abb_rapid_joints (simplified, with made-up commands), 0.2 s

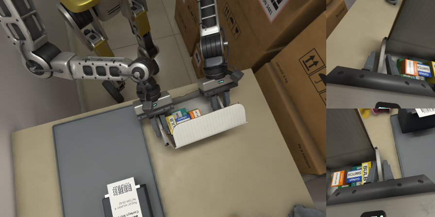R joints 22 20 -42 95 -15 -76 66, 539 -189 50, 71 -29 -65, -37 -93 0, 16. L joints 39 8 -51 68 12 -44 29, 618 8 48, 71 -28 -65, -37 -93 -1, 30. Torso joints 466. Base. Camera 607 -250 642, -20 19 -96, 67 74 1
T_ROB_R: MoveAbsJ [21.9,20.2,-41.9,94.9,-15.3,-75.5,66.0], v10, fine, tool0;
T_ROB_R: g_MoveTo 16.4;
T_ROB_L: MoveAbsJ [39.3,8.2,-51.2,68.3,12.3,-44.5,28.7], v10, fine, tool0;
T_ROB_L: g_MoveTo 30.1;
Set_torso [466.1];
Set_base [0.0,0.0,0.0];

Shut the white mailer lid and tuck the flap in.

T_ROB_R: MoveAbsJ [21.8,20.2,-42.1,94.8,-15.6,-75.3,66.1], v10, fine, tool0;
T_ROB_L: MoveAbsJ [39.3,8.1,-51.2,68.1,12.1,-44.1,28.8], v10, fine, tool0;
Set_base [0.0,-0.1,0.0];
